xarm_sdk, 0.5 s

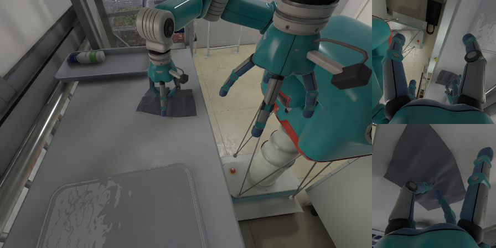R 544 -34 953, 0 0 -100, 100 -10 1, 8, tips 0 -13 121, 91 0 113, 0 9 120, -88 0 115. L 361 196 1114, 0 0 -100, 50 87 0, 126, tips 0 72 123, 72 0 123, 0 -72 123, -72 0 123. Camera 523 410 1328, -6 -64 -77, -99 12 -2
right.set_servo_cartesian([544.3, -34.4, 953.5, 179.7, 0.1, 84.3])
right.set_gripper_position(55)
right.move_thumb(0.0, -12.6, 121.2)
right.move_index(91.2, 0.0, 113.0)
right.move_middle(0.0, 9.0, 119.8)
right.move_ring(-88.5, 0.0, 115.0)
left.set_servo_cartesian([361.3, 196.5, 1114.4, -179.8, 0.1, 150.2])
left.set_gripper_position(850)
left.move_thumb(0.0, 72.3, 123.0)
left.move_index(72.5, 0.0, 123.1)
left.move_middle(0.0, -72.4, 123.4)
left.move_ring(-72.3, 0.0, 123.3)

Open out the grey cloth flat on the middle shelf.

right.set_servo_cartesian([545.9, -35.7, 948.2, 179.8, 0.1, 81.1])
right.set_gripper_position(229)
right.move_thumb(0.0, -24.0, 123.2)
right.move_index(96.1, 0.0, 108.8)
right.move_middle(0.0, 23.3, 123.3)
right.move_ring(-94.9, 0.0, 109.7)
left.set_servo_cartesian([361.3, 196.5, 1114.3, -179.8, 0.1, 150.2])
left.move_thumb(0.0, 72.8, 122.3)
left.move_index(73.1, 0.0, 123.6)
left.move_middle(0.0, -72.4, 123.5)
left.move_ring(-73.2, 0.0, 123.8)
